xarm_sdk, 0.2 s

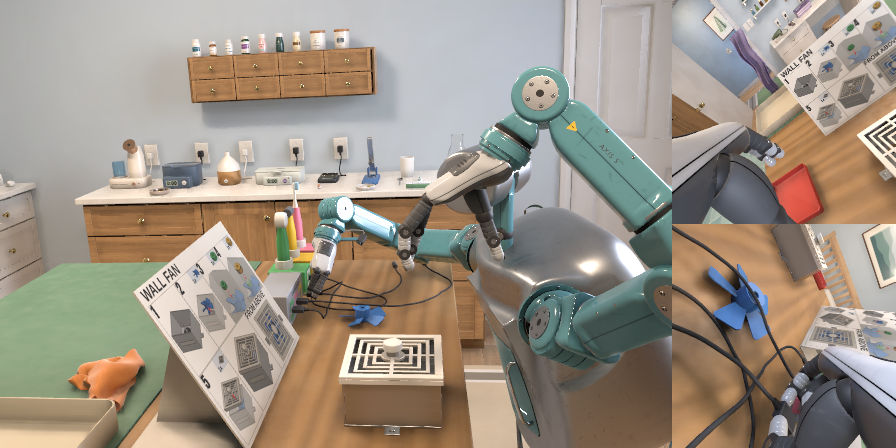R 572 -297 28, 35 -4 -94, 14 99 1, 6, tips 17 32 107, 18 60 108, 6 45 62. L 376 377 325, 0 0 -100, -100 0 0, 96, tips 15 12 123, 21 -106 124, 4 -106 125. Base. Camera 544 1182 580, -2 -97 -25, -100 4 -5
right.set_servo_cartesian([572.0, -296.6, 28.5, 179.5, 20.3, 172.0])
right.set_gripper_position(53)
right.move_thumb(17.3, 31.8, 107.1)
right.move_index(18.4, 60.2, 108.1)
right.move_middle(6.4, 45.3, 61.7)
left.set_servo_cartesian([375.6, 376.7, 324.7, -179.8, -0.2, -90.1])
left.set_gripper_position(850)
left.move_thumb(15.1, 12.0, 123.1)
left.move_index(21.2, -105.6, 124.2)
left.move_middle(4.1, -106.2, 125.3)
base.move(0.0, 0.0, 0.0)

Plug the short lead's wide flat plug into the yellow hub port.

right.set_servo_cartesian([572.5, -296.9, 28.6, 179.1, 20.8, 171.3])
right.set_gripper_position(0)
right.move_thumb(17.8, 38.8, 103.8)
right.move_index(19.9, 51.6, 103.2)
right.move_middle(6.4, 45.3, 62.7)
